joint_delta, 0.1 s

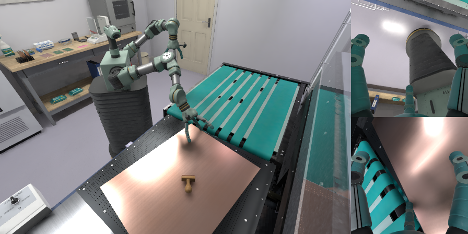R joints 110 -1 111 101 112 46 -99, 516 -635 53, 46 -58 -68, -59 37 -72, 142, tips 0 -82 147, 71 41 147, -70 40 147. L joints 126 8 -93 78 -98 122 -60, 453 -13 235, 0 0 -100, 0 -100 0, 142, tips 0 82 147, 71 -41 147, -71 -41 147. Torso joints 280. Camera 291 -1271 717, 10 76 -64, 99 -14 -1

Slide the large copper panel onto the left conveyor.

R503493483579515570398500i500500500m502508499 L500500501501500500501500
